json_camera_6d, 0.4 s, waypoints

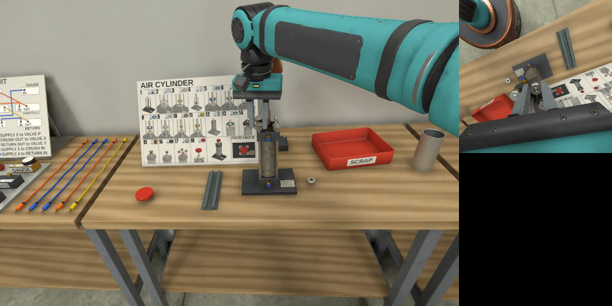R 74 -76 666, 9 83 56, -97 -6 25, 22. Base. Camera 539, -9 -83 -56
{"arm": {"position": [0.074, -0.076, 0.666], "rotation": [-0.244, 0.560, -0.792, -0.966, -0.065, 0.252], "gripper": 0.022}, "base": [0.000, 0.000, 0.000]}

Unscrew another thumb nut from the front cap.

{"arm": {"position": [0.075, -0.076, 0.665], "rotation": [0.027, 0.555, -0.831, -0.996, 0.089, 0.027], "gripper": 0.017}, "base": [0.000, 0.000, 0.000]}
